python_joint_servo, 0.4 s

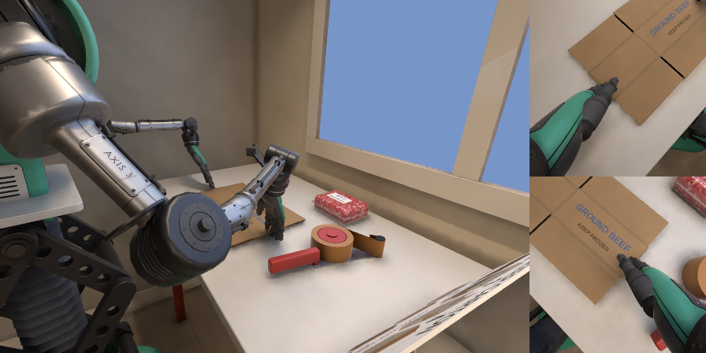R joints 25 33 -32 94 55 -91 28, 399 -153 61, -63 21 -75, 78 19 -60, 30, tips 56 104 75, 27 144 97, 4 153 102, -18 145 98, -39 122 87. L joints 37 39 -30 65 69 -91 -11, 446 303 58, -66 -13 -74, -71 43 56, 28, tips 56 -104 74, 26 -141 101, 2 -153 102, -18 -145 98, -40 -123 85. Torso joints 348. Base. Camera 39 -647 435, 61 72 -34, 77 -64 1
right.servo_j([0.439, 0.578, -0.550, 1.634, 0.961, -1.583, 0.496])
right.gripper.move(0.030)
right.move_thumb(0.056, 0.104, 0.075)
right.move_index(0.027, 0.144, 0.097)
right.move_middle(0.004, 0.153, 0.102)
right.move_ring(-0.018, 0.145, 0.098)
right.move_little(-0.039, 0.122, 0.087)
left.servo_j([0.646, 0.677, -0.518, 1.131, 1.198, -1.591, -0.187])
left.gripper.move(0.028)
left.move_thumb(0.056, -0.104, 0.074)
left.move_index(0.026, -0.141, 0.101)
left.move_middle(0.002, -0.153, 0.102)
left.move_ring(-0.018, -0.145, 0.098)
left.move_little(-0.040, -0.123, 0.085)
torso.move(0.348)
base.move(0.000, 0.000, 0.000)

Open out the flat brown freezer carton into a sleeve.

right.servo_j([0.505, 0.529, -0.619, 1.641, 0.879, -1.666, 0.602])
right.move_thumb(0.055, 0.104, 0.075)
right.move_middle(0.009, 0.153, 0.102)
right.move_ring(-0.017, 0.144, 0.098)
right.move_little(-0.040, 0.124, 0.084)
left.servo_j([0.665, 0.660, -0.528, 1.094, 1.202, -1.610, -0.208])
left.gripper.move(0.029)
left.move_thumb(0.056, -0.103, 0.074)
left.move_index(0.026, -0.143, 0.097)
left.move_middle(0.007, -0.154, 0.102)
